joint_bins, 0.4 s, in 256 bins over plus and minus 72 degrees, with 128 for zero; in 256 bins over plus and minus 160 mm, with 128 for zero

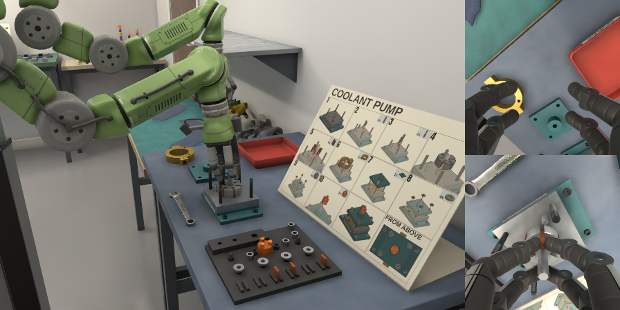R joints -23 -7 32 83 130 126 85, 475 -53 84, 16 -4 -99, 31 95 1, 0, tips 18 -8 146, 18 9 146, -18 6 145, -18 -6 145. L joints 12 -14 67 62 119 149 -101, 480 286 170, 0 0 -100, 89 -46 0, 55, tips 19 35 146, 18 -36 146, -18 -35 147, -18 35 146. Torso joints 845. Base. Camera 369 -899 481, 13 92 -38, 99 -14 -1

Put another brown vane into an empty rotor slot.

128 129 126 127 130 125 130 0 128 128 128 128 128 128 128 128 128 128 128 128 128 128 128 128 128 128 128 111 128 128 128 128 128 128 128 128 128 128 128 128 128 128 128 128
